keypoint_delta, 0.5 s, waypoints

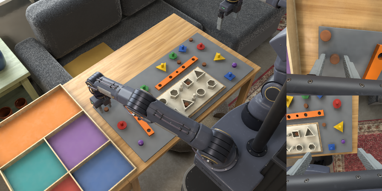R 343 911 1081, 0 100 0, 76 0 65, 110. L -287 1204 803, 0 100 0, 75 0 66, 42. Base. Camera 1233, -6 81 59, 100 7 0

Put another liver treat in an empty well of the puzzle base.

R500500500500500500500500500 L500500500483500485518500515 B500500500
